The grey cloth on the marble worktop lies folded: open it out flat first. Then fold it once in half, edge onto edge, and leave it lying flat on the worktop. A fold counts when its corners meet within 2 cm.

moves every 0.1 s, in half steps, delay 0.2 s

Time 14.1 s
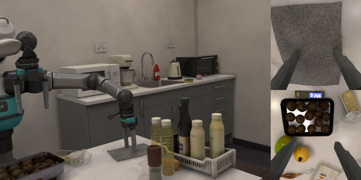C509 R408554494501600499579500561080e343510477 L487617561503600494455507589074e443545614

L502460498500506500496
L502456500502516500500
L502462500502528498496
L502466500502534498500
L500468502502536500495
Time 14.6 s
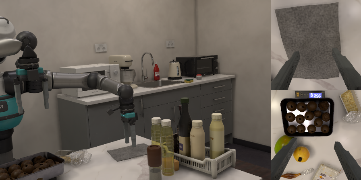C509 R408554494501600499579500561080e343510477 L487609560503600494463507593066e443543615

L500470500502536500500
L502474500502536500496
L500476500502538500500
L500476502504538499495e503490495
L500478502504536499500e502486498
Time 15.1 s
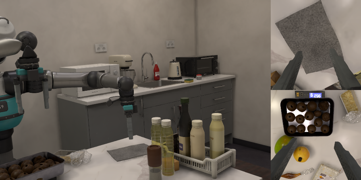C509 R408554494501600499579500561080e343510477 L487601561502600494497506600057e443542615

L500480502502536500496e501494496
L501482504502536500500e502498498
L501484504502536500495
L500484502502538500500
L501486504504538499496
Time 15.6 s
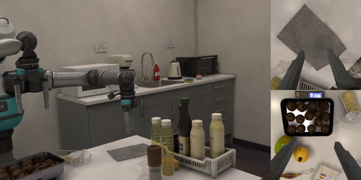C509 R408554494501600499579500561080e343510477 L487596561500600496531504595044e444540614

L501488506504536497500
L499490506502536498495
L499492506502536500500
L499492506502536500496
L499494508502538500500
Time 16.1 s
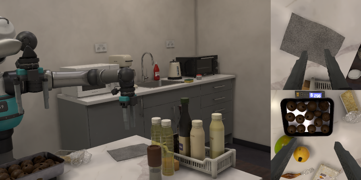C509 R408554494501600499579500561080e343510477 L487592563500600497563502578034e444539614

L500494510502536500496
L499496508502534500500
L499498506502530500500
L499500506502522500500
L499500506502514500500
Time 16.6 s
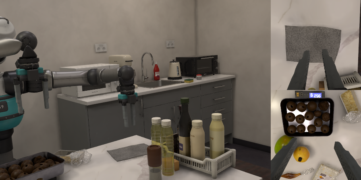C509 R408554494501600499579500561080e343510477 L487591565500600499585501552026e443539615

hold
L500500500500500500497
L500500500500500500497
hold
hold
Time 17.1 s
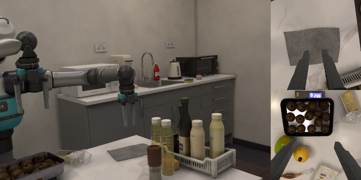C509 R408554494501600499579500561080e343510477 L487591566500600500589500545023e443539615

hold
L516508500
L535518501
L555532502
L569544501500502500500
L569556501
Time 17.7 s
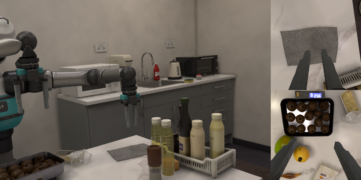C509 R408554494501600499579500561080e343510477 L492593566500600499590501545023e445540611

L561564503502502500500
L541566502502502498500
L522566501500502498500
L510558500
L504550499
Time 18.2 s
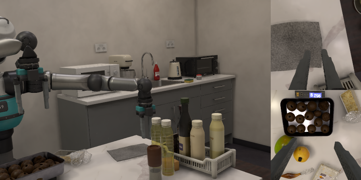C509 R408554494501600499579500561080e343510477 L507609567499600500590501543023e447547596

L502534498
L500522500
L500514500
L500514500502500500490
L500514500502500500490
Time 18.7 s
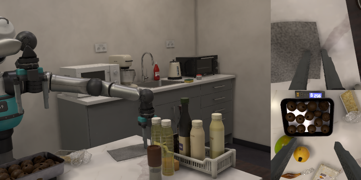C509 R407554494501600499579500561080e343510477 L508618567500600499590500543023e447550594

L500514502502500500490
L503514504502500500493
L503514504502500500495
hold
hold
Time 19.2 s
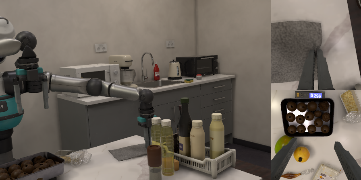C509 R407554494501600499579500561080e343510477 L507618566500600499590500543003e447550594

hold
L501514504502500500490
hold
hold
hold
L498498502502500498500e500492514
